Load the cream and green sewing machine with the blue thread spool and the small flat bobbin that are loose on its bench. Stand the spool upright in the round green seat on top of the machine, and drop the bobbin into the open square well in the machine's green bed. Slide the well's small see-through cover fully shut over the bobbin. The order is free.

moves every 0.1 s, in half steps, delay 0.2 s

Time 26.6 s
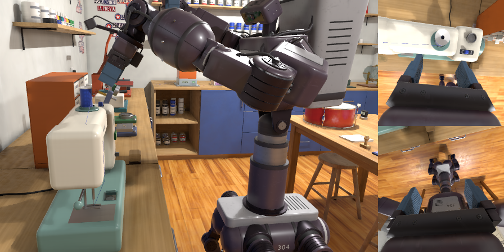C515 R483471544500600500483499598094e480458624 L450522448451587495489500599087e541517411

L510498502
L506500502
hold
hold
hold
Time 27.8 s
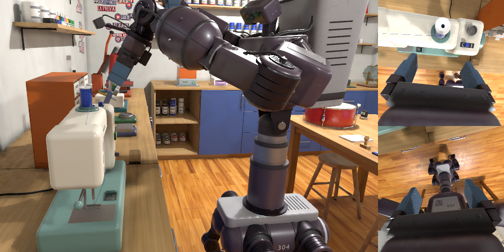C515 R483471544500600501483499598094e480458624 L453522448452588495489500599094e543517410

done
